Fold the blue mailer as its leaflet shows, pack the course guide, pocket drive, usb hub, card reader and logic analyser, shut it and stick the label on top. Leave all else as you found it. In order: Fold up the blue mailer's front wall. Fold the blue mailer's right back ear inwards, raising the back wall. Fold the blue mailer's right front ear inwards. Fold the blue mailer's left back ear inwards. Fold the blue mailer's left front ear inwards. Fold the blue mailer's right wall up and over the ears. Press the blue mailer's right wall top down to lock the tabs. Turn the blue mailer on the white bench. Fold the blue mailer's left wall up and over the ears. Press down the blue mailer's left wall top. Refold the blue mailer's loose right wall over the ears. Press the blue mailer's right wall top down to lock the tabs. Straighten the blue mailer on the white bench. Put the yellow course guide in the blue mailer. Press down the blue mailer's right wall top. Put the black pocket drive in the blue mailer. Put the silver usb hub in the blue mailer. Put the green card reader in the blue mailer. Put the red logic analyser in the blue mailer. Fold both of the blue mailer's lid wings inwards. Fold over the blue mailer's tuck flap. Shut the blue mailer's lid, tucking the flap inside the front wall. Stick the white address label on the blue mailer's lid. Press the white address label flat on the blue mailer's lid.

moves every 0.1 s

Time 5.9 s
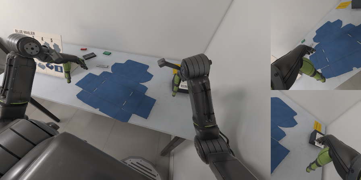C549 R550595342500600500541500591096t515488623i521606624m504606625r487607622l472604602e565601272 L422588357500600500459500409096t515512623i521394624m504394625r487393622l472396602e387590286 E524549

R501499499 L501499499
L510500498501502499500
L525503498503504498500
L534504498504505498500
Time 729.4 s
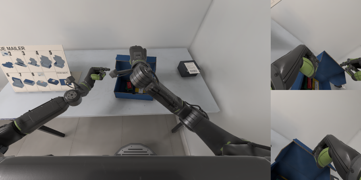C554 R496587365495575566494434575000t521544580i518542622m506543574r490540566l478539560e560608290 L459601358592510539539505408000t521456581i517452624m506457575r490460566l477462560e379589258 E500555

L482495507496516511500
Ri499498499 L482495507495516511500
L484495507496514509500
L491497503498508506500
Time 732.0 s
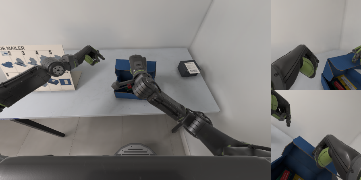C554 R495594357490575565490434574000t521544580i519540621m506543574r490540566l478539560e565612284 L453590368569567528493545411000t521456581i517452624m506457575r490460566l477462560e374570271 E500555

R501507494500498500500 L510493503505504514500
R501507494500498499500 L511494502504504515500
R501507494500498499500 L512493502504504515500
R501507494 L513493502504505515500
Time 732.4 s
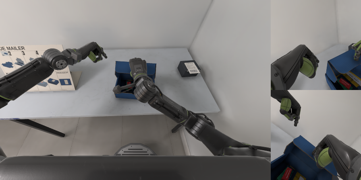C554 R494596355489575565487434574000t521544580i519539620m506543574r490540566l478539560e567613282 L457588370555579529477547415000t521456581i517452624m506457575r490460566l477462560e377569276 E500555

R501507494499498500500 L512494502504505514500
R501507495 L511494503504504514500
R500507496500498500500 L511494503504504515500
R500504497 L512493502503504515500
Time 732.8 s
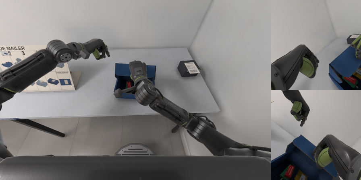C554 R494599353487575565485434574000t521544580i519538620m506543574r490540566l478539560e568614280 L461586371538587531461545420000t521456581i517452624m506457575r490460566l477462560e380567282 E500555

R501502499 L511494502503504514500
L507496501502503509500e505493509
L503498500501501503500
hold
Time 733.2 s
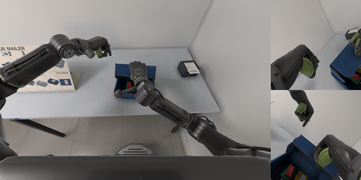C554 R494599353487575565485434574000t521544580i519538620m506543574r490540566l478539560e568614280 L463586372530590532454543422000t521456581i517452624m506457575r490460566l477462560e382565286 E500555

Ri499501500
L503499499
R501501500 L511502500
L520506501
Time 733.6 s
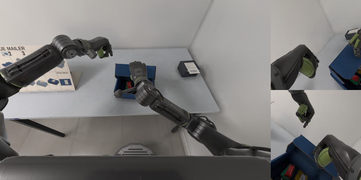C554 R494599353487575565485434574000t521544580i519539620m506543574r490540566l478539560e569614280 L465587372530590532454543422000t521456581i517452624m506457575r490460566l477462560e383566287 E500555

L525508501
Ri499499500 L526508501
Ri500499500 L525507500500499500500
L524507499
